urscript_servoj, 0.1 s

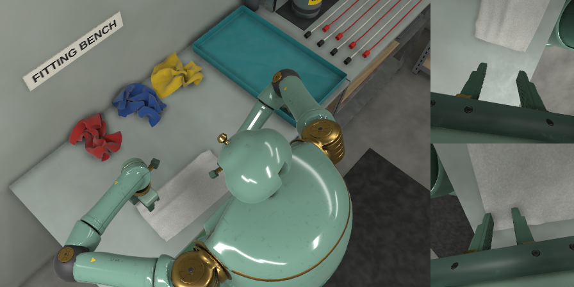R joints 72 36 -124 108 67 -62 18, 324 -154 774, 0 0 -100, 100 0 0, 30. L joints 84 39 -95 116 108 -102 20, 412 174 972, 1 0 -100, -100 0 -1, 48. Torso joints 395. Base. Camera -127 427 2330, 34 -36 -87, -73 -69 1
servoj([1.2576, 0.6270, -2.1729, 1.8845, 1.1652, -1.0872, 0.3153]) # right
rq_move(186) # right
servoj([1.4656, 0.6805, -1.6562, 2.0237, 1.8772, -1.7752, 0.3486]) # left
rq_move(143) # left
set_torso([0.395])
set_base([0.000, 0.000, 0.0000])

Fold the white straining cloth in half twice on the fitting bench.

servoj([1.2543, 0.6261, -2.1737, 1.8773, 1.1638, -1.0820, 0.3097]) # right
servoj([1.4664, 0.6797, -1.6567, 2.0230, 1.8783, -1.7765, 0.3490]) # left
set_base([0.000, 0.000, 0.0002])
